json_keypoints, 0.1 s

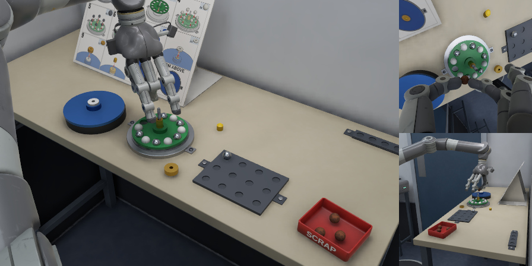R 625 320 102, -9 -20 -98, -41 -89 22, 12, tips 0 -20 158, 30 95 176, 0 15 160, -30 94 176. Camera -36 -309 701, 64 46 -61, 58 -81 0
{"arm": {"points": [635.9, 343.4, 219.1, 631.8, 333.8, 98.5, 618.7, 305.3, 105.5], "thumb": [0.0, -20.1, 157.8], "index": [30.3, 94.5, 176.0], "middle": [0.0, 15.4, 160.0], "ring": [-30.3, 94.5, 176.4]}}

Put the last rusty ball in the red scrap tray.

{"arm": {"points": [633.7, 297.4, 227.8, 627.2, 282.6, 108.5, 619.5, 264.6, 112.8], "thumb": [0.0, -15.0, 155.2], "index": [30.3, 95.2, 176.0], "middle": [0.0, 7.1, 155.8], "ring": [-30.3, 94.8, 176.4]}}
